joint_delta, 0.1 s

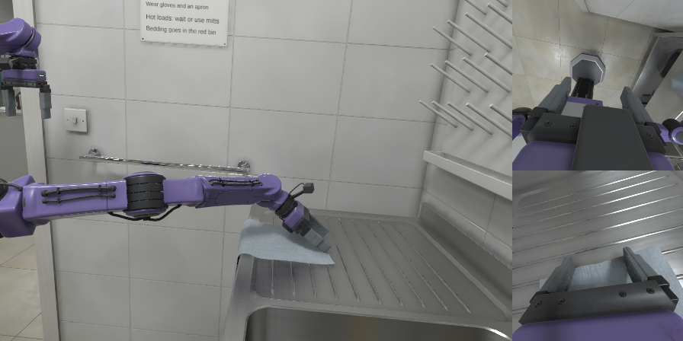R joints 119 75 37 33 50 61 52, 357 -950 915, -6 -81 -58, -100 8 0, 90. L joints 149 -11 65 47 28 -138 107, 415 -79 1195, 0 0 -100, 0 -100 0, 94. Torso joints 626. Camera -516 -788 1302, 97 4 -23, 6 -100 7

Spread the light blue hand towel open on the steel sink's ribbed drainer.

R445490503445531488522500 L499495499493504495503500
